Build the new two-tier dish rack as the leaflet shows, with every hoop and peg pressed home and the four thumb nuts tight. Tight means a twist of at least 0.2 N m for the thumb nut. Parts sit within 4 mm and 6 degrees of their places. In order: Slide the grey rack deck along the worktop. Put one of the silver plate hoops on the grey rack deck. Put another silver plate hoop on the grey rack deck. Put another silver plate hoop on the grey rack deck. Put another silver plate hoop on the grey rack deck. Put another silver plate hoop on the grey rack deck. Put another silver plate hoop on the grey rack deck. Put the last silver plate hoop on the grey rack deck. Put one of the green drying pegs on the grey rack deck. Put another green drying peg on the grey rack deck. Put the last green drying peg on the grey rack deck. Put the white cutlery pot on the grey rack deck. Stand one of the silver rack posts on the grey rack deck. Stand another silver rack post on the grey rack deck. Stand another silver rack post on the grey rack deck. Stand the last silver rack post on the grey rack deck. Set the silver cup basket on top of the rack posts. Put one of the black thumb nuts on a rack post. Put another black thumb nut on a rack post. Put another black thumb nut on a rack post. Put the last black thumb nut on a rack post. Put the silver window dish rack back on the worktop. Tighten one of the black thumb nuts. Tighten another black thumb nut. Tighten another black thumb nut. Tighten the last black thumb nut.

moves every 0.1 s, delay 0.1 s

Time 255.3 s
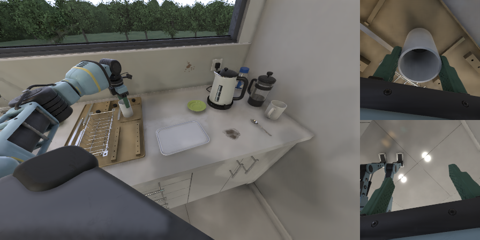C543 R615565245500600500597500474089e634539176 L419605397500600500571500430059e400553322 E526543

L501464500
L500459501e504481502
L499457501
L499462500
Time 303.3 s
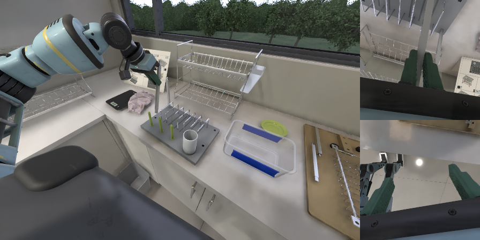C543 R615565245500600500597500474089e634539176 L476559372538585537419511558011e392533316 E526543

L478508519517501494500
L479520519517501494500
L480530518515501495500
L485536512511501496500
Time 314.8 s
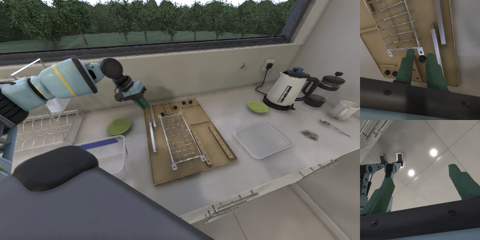C543 R615565245500600500597500474089e634539176 L460590368540591505410539520020e384546311 E526543

L499500497478492507500
L500500497480493507500
L500501497482493507500
L500499497481493508500
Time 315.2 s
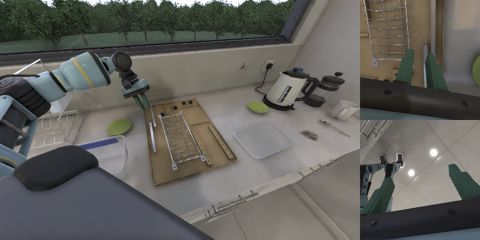C543 R615565245500600500597500474089e634539176 L460590366532592478405532496020e394545319 E526543

L499498497480492509500
L499499498480493510500
L499502498482494510500
L499513497486495509500e523503510
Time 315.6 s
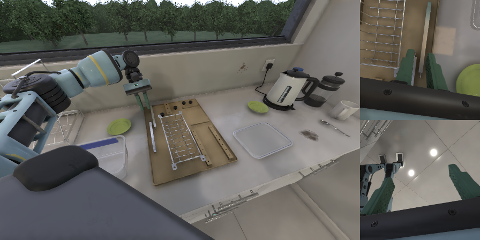C543 R615565245500600500597500474089e634539176 L460590365524586454404516478020e405545325 E526543

L498526498489496508500
L499536499493498505500
L500541500
L500538501
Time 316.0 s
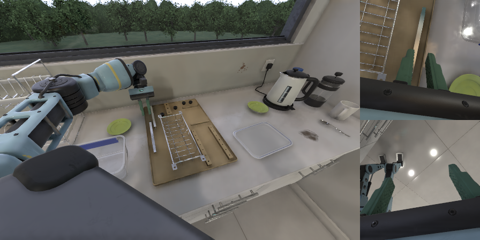C543 R615565245500600500597500474089e634539176 L460600364518579441404500471020e414550328 E526543

L500531501
L500518500
hold
hold
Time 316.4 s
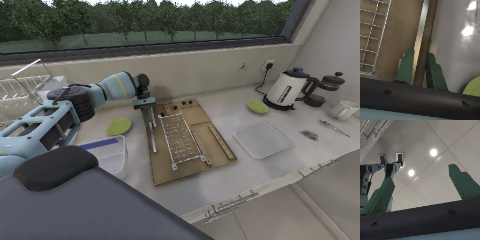C543 R615565245500600500597500474089e634539176 L460613364518579441404500471020e417556328 E526543

hold
hold
hold
L499500500
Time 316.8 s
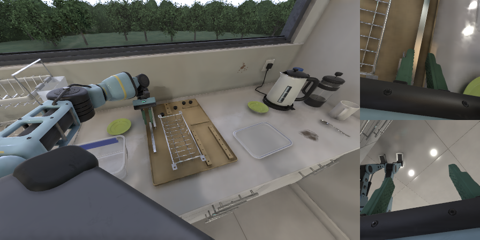C543 R615565245500600500597500474089e634539176 L460613364518579441404500471020e417556328 E526543

hold
hold
hold
L504507493
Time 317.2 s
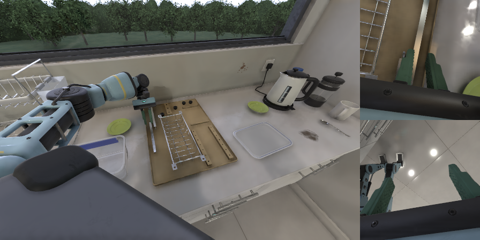C543 R615565245500600500597500474089e634539176 L459613364518579441404500471020e416556328 E526543

L507514486500501500500e492502498
L508517485
L508516486
L506515488
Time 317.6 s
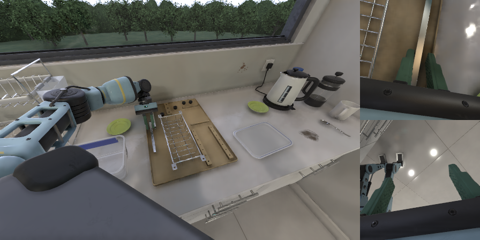C543 R615565245500600500597500474089e634539176 L462619359517579441404500472020e414557327 E526543

L503513490
L501508494
hold
hold
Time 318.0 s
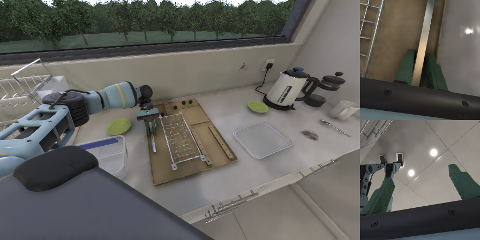C543 R615565245500600500597500474089e634539176 L463623355518579441404500471020e412559326 E526543

L501500500500501500480
hold
L500500500
hold
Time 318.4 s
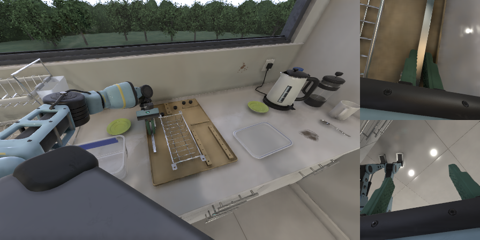C543 R615565245500600500597500474089e634539176 L463623355517579441404500472011e412559326 E526543

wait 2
L500489500
L499475498
L498462493
L497455484e478479493
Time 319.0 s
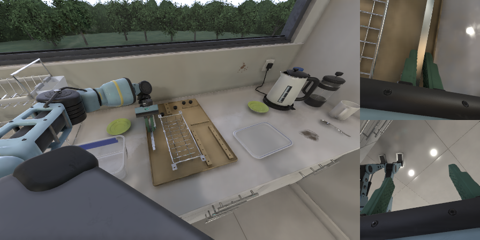C543 R615565245500600500597500474089e634539176 L463616354517579441404500472011e410557326 E526543

L495455471e470478488
L492460460
L492469462
L495478472
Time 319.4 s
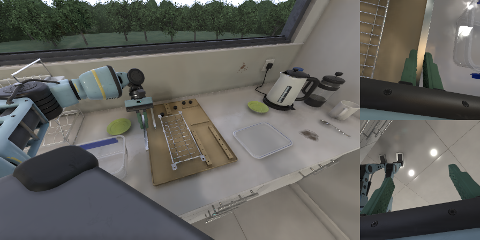C543 R615565245500600500597500474089e634539176 L461598341517579442404500472011e398549321 E526543

L498488486
hold
hold
L500500500
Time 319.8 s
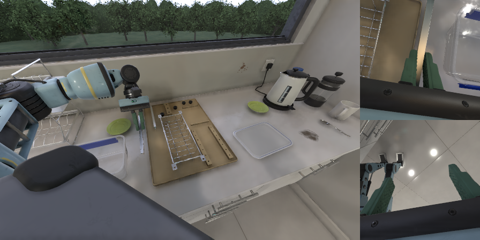C543 R615565245500600500597500474089e634539176 L460593335517579441404500472011e392547317 E526543

B500500501
B501498507
B503493519
B506488534
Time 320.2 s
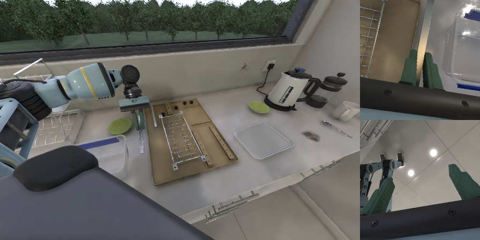C543 R615565245500600500597500474089e634539175 L460593335517579441404500472011e393547318 E526543

B510483547
B512480557
B514477565
B515476569
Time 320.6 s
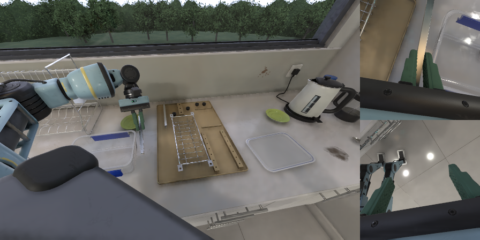C543 R615565245500600500597500474089e631539173 L460593335517579441404500472011e393547320 E526543

B515475571
B515476570
B514478565
B512480557
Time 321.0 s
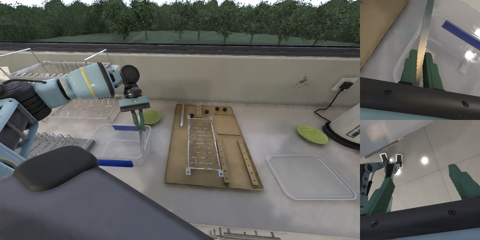C543 R615565245500600500597500474089e631539173 L460593335517579441404500472011e393547320 E526543

B509484547
B507488535
B504493521
B501497509
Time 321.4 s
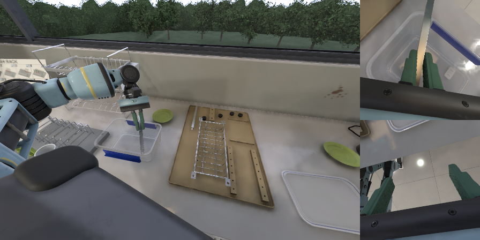C543 R615565245500600500597500474089e633539175 L460593335517579441404500472011e392547318 E526543

B500496509
B500491521
B500485537
B500480550
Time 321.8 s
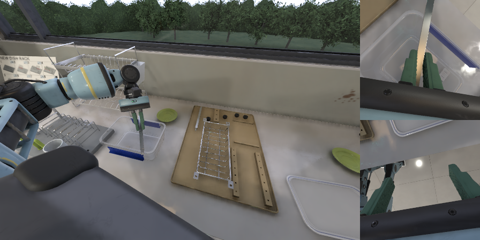C543 R615564245500600500597500474089e633539174 L460593335517579441404500472011e394547319 E526543

B500475560
B500473566
B501472570
B501471571
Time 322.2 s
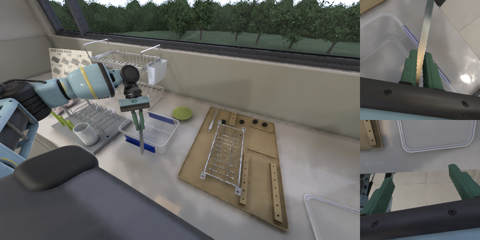C543 R615565245500600500597500474089e632539173 L460593335517579441404500472011e394547321 E526543

B501472569
B501474563
B500477555
B500482545
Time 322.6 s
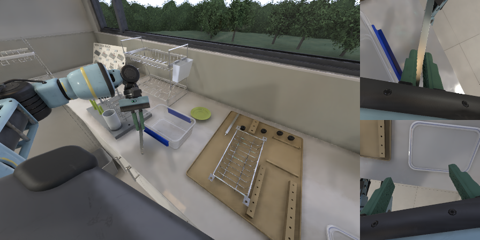C543 R615565245500600500597500474089e634539176 L460593335517579441404500472011e392547318 E526543

B500487533
B500493519
hold
hold
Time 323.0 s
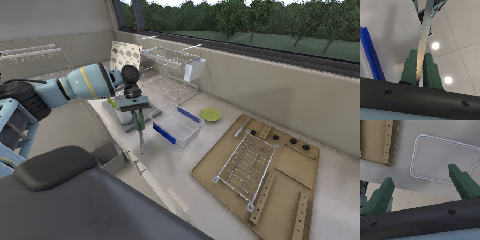C543 R615565245500600500597500474089e634539176 L460593335517579441404500472011e392547318 E526543

hold
hold
hold
hold
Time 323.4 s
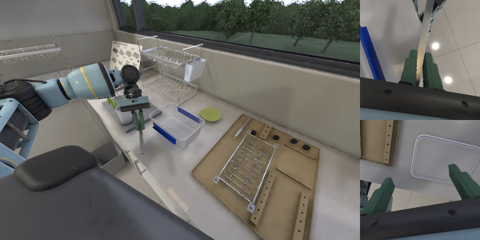C543 R615565245500600500597500474089e634539176 L460593335517579441404500472011e392547318 E526543

hold
hold
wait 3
L500496507504499503500
L501492516508498507500
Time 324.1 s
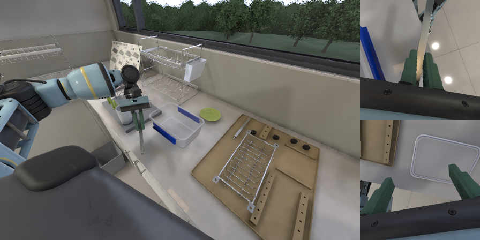C543 R615565245500600500597500474089e634539176 L460593335517579441404500472011e392547318 E526543

L503488524513497510500
L503485529517496512500
L502482533519495514500
L502481534519495515500
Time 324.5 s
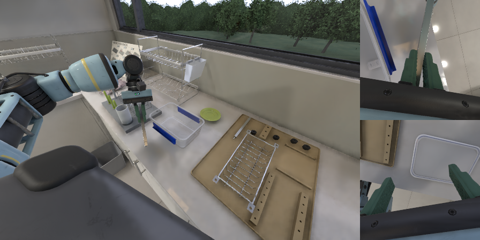C543 R615565245500600500597500474089e634539176 L460588345507590457406492467011e396543320 E526543

L503480535519495516500e521481509
L503479535520495516500e525479510
L503479535520496515500e524475507
L503480534520496515500e524474505
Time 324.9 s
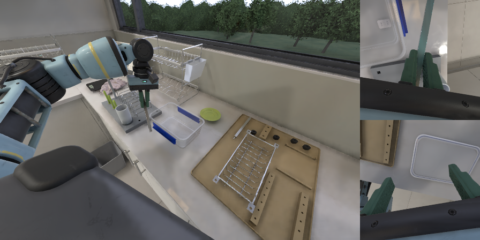C543 R615565245500600500597500474089e634539176 L462579361487598485412482456011e406535325 E526543

L502482532518496513500e523476504
L502485528516496511500e521481502
L502487525515497509500e516486501
L502491522515498508500
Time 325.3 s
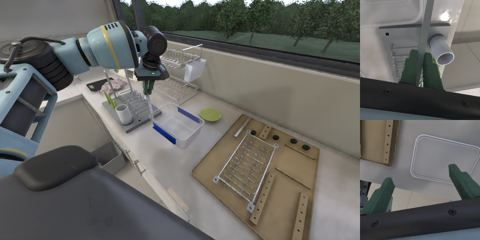C543 R615565245500600500597500474089e634539176 L463572375468594510419479445011e416526326 E526543

L501493521515498507500
L502494521514498506500
L503495521514498505500
L503497521515498505500
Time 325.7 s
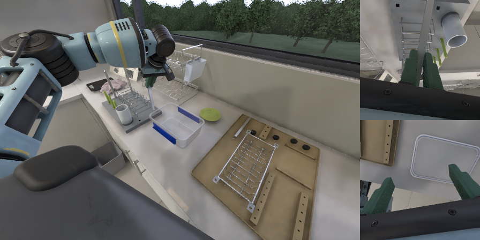C543 R615565245500600500597500474089e634539176 L464568384458586529424483438011e422523327 E526543

L503498523516498506500
L504499524517499506500
L503507523517499505500
L503518521515499504500
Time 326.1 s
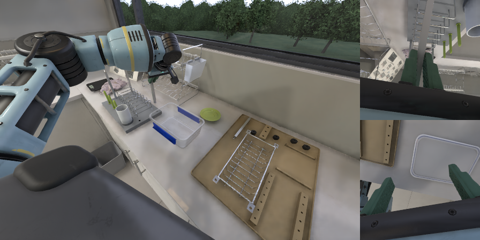C543 R615565245500600500597500474089e634539176 L465567395450572547426493433011e427524328 E526543

L502530514510499503500e510512504
L500538506e505517504
L499536501501500501500e501521504
L500529500
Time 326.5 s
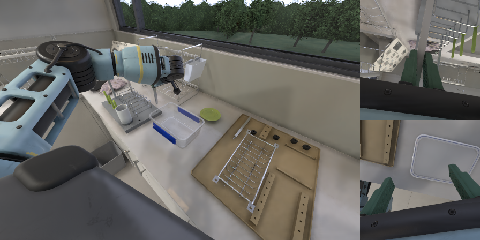C543 R615565245500600500597500474089e634539176 L466579401446562557427500431011e431530330 E526543

L500517500
hold
L500500499
hold
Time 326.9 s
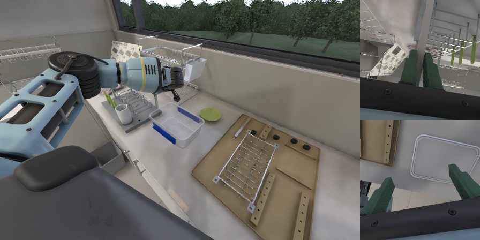C543 R615564245500600500597500474089e634539176 L466587401446562557427500431011e431534331 E526543

hold
hold
L497502497
L495504495501499499500
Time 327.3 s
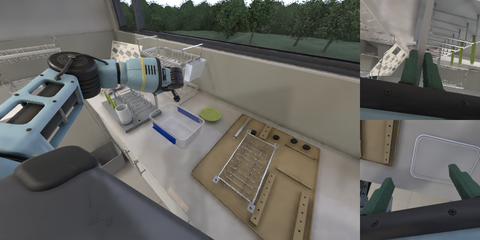C543 R615564245500600500597500474089e634539176 L465587401446562557427500431011e431534331 E526543

L496503496
hold
hold
hold
hold
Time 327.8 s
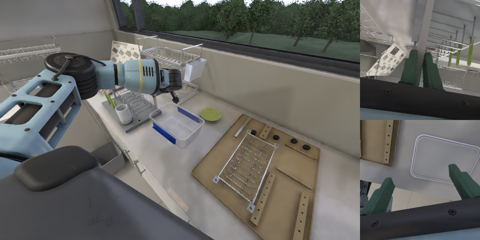C543 R615564245500600500597500474089e634539176 L464588399446562557428501431011e429535331 E526543

hold
L501500500
hold
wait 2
L500502500500500501500
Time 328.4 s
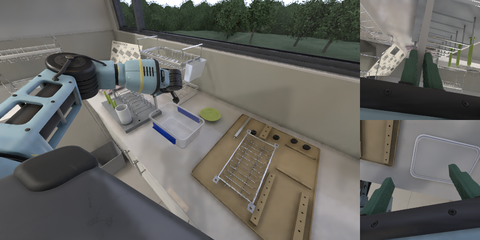C543 R615564245500600500597500474089e634539176 L464588399446562557428501431011e430535331 E526543

L500505500499500501500
L499507500
L499506500
hold
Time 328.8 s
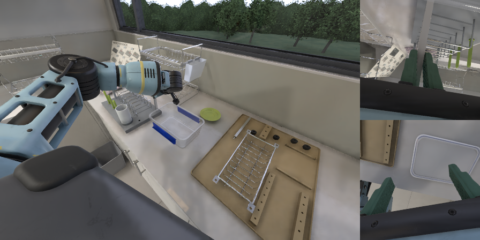C543 R615564245500600500597500474089e634539176 L464591399445562557428500431011e430536331 E526543

L500501500
hold
hold
L500504499
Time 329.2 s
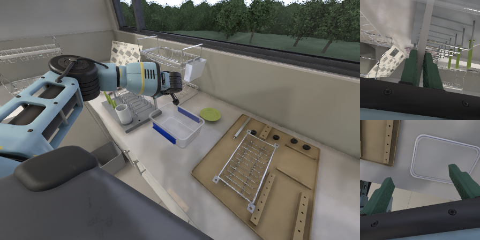C543 R615564245500600500597500474089e634539176 L464591399445562557428500431011e430536331 E526543

L499508499
L500509499
L500507499
L500504499
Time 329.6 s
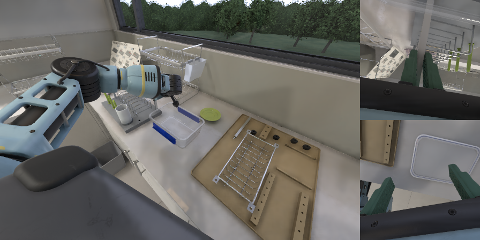C543 R615564245500600500597500474089e634539176 L464594399445562557428500431011e430537331 E526543

hold
L500501500
hold
L500501500499500500517
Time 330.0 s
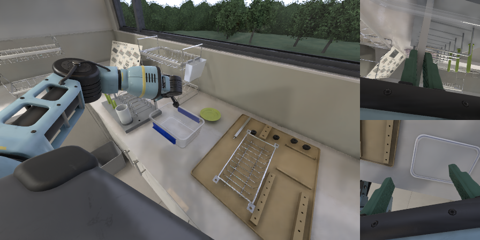C543 R615564245500600500597500474089e634539176 L464595399445561557428500431011e430538331 E526543

hold
hold
hold
hold
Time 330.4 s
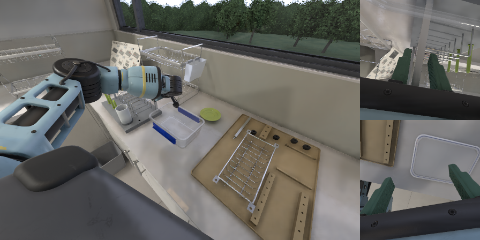C543 R615564245500600500597500474089e634539176 L464595399445562556428500431028e431538331 E526543

hold
hold
hold
hold
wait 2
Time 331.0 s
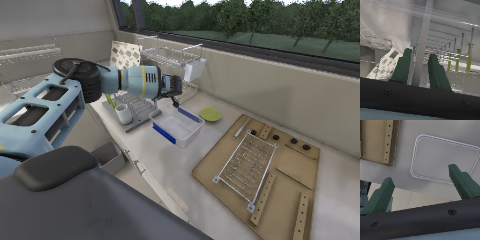C543 R615564245500600500597500474089e634539176 L464595399445562556428500431028e431538331 E526543

hold
hold
hold
hold
L506487494
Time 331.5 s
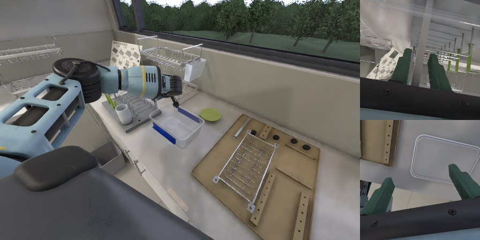C543 R615564245500600500597500474089e634539176 L464595399445562556428500431028e431538331 E526543

L510473489
L509456492
L505447498500499500472e500473495
L508452499502498497500
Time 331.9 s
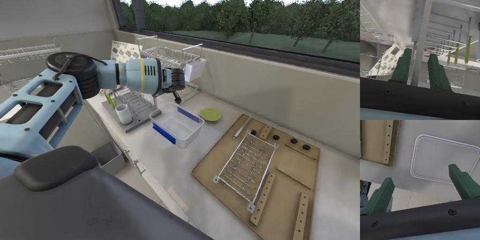C543 R615564245500600500597500474089e634539176 L467580396445562557428500431028e430530330 E526543

L516467496503497492500
L526489493504496488500
L534505491506494484500
L541515489506492481500
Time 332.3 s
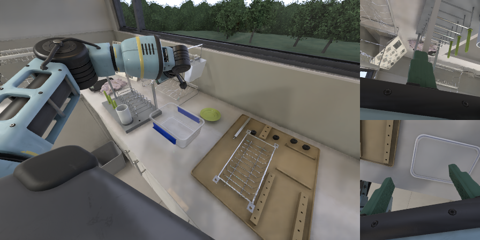C543 R615565245500600500597500474089e634539176 L474569395450565557432511428000e433527330 E526543

L547517488505490478500e523510503
L549519486504490477500e522510502
L548518486504490477500e521512502
L543517487503490479500e519512501
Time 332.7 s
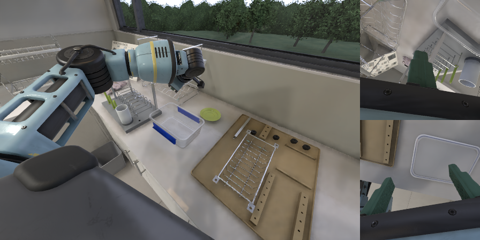C543 R615565245500600500597500474089e634539176 L494576389465574557450536421000e442531331 E526543

L540515489503491481500
L543517489503491480500
L548521488502489478500
L552520487500488477500
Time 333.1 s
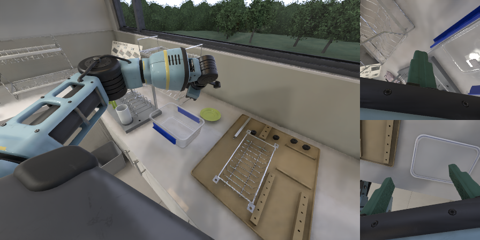C543 R615565245500600500597500474089e634539176 L514584384481580556477552418000e450537331 E526543

L554519487499488476500e526516495
L552519486499488476500e526515495
L550518485498488477500e524517493
L545517486497489479500e522517493
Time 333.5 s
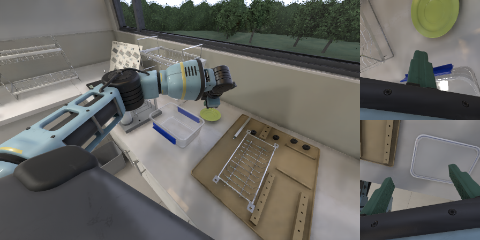C543 R615565245500600500597500474089e634539176 L537593378500584554512553416000e462545329 E526543

L540514489497490481500
L541516488496490481500
L546516487495489479500
L549517486494488478500
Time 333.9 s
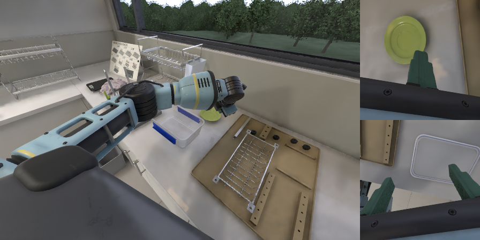C543 R615565245500600500597500474089e634539176 L556600372517585550541540418000e472552325 E526543

L550516487493488478500
L545515489493489481500
L538514490494491484500e525509481
L530514491495493487500e520507484
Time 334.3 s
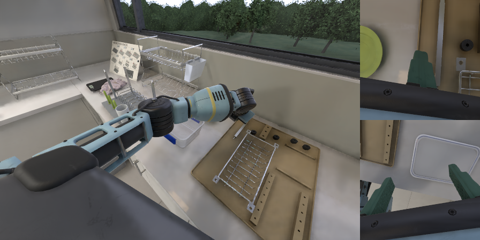C543 R615565245500600500597500474089e634539176 L578607366535582546565515425000e485560317 E526543

L522514494496495490500
L511509497498498495500
hold
hold
